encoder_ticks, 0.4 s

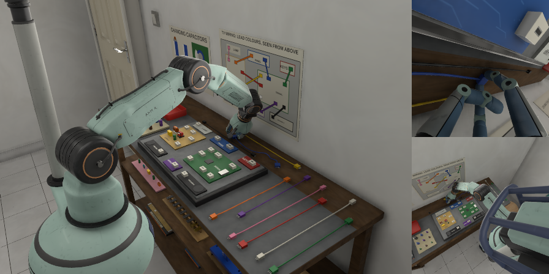R joints -12 64 62 -137 -46 81, 645 271 14, 7 53 -85, 12 84 53, 26, tips 0 28 103, 16 9 152, -15 7 150. Torso joints 320. Base. Camera -118 -802 758, 43 76 -49, 84 -53 -8
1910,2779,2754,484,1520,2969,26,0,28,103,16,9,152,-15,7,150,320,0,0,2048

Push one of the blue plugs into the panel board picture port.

1902,2723,2814,481,1558,2938,10,0,28,103,6,4,147,-5,4,146,319,0,0,2048
